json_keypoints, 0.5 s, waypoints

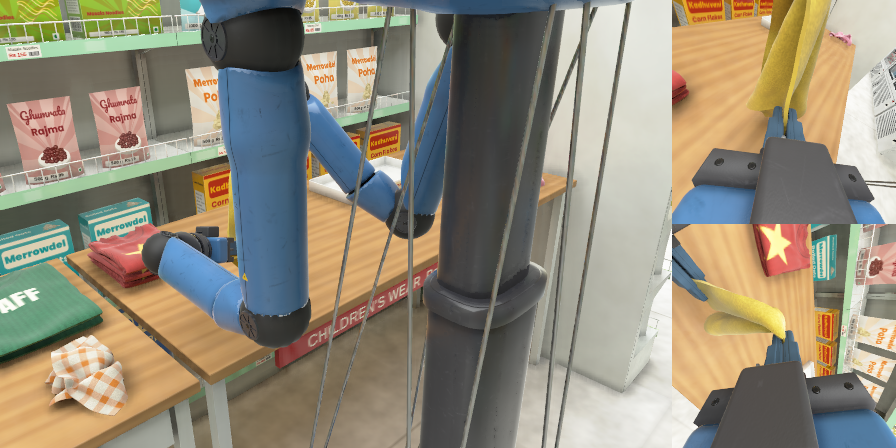R 507 -52 1099, 67 0 -74, 74 1 67, 4. L 468 26 937, 34 -87 -36, -90 -41 14, 8. Base. Camera -467 606 1454, 67 -63 -40, -69 -72 -1
{"right": {"points": [426.5, -53.1, 1188.1, 497.5, -52.6, 1090.6, 515.7, -52.4, 1106.9]}, "left": {"points": [426.9, 130.4, 980.1, 455.3, 20.4, 939.1, 480.1, 31.7, 935.4]}, "base": [0.0, 0.0, 0.000]}

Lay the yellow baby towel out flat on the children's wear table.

{"right": {"points": [426.2, -53.1, 1188.0, 498.6, -52.6, 1091.7, 514.6, -52.4, 1106.2]}, "left": {"points": [423.5, 162.2, 1073.4, 465.2, 86.4, 989.1, 489.4, 96.9, 996.1]}, "base": [-0.2, 0.0, 0.000]}
